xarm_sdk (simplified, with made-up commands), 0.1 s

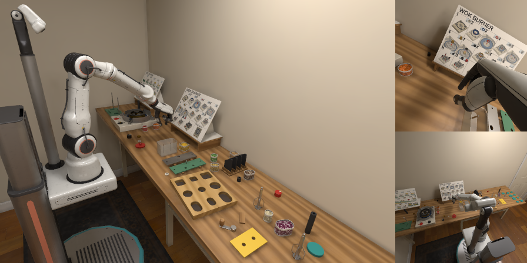R 609 195 157, 6 17 -98, 100 -4 5, 7, tips 22 46 176, 22 87 178, 9 62 105, -14 57 93, -30 56 84. Base. Camera -27 -1089 748, 53 74 -41, 82 -57 5
arm.set_servo_cartesian([609.4, 194.7, 156.9, 176.9, -9.9, 88.5])
arm.set_gripper_position(44)
arm.move_thumb(21.7, 45.8, 176.2)
arm.move_index(22.2, 86.8, 177.6)
arm.move_middle(8.9, 61.5, 105.1)
arm.move_ring(-13.8, 56.8, 93.4)
arm.move_little(-30.2, 55.7, 84.2)
base.move(0.0, 0.0, 0.0)

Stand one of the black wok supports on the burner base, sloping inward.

arm.set_servo_cartesian([625.8, 143.2, 160.5, 176.7, -10.0, 88.5])
arm.move_thumb(21.8, 45.8, 176.1)
arm.move_index(21.7, 86.4, 177.4)
arm.move_middle(8.5, 61.5, 104.3)
arm.move_ring(-13.9, 56.7, 93.4)
arm.move_little(-29.9, 55.6, 83.8)
base.move(0.0, -0.1, 0.0)
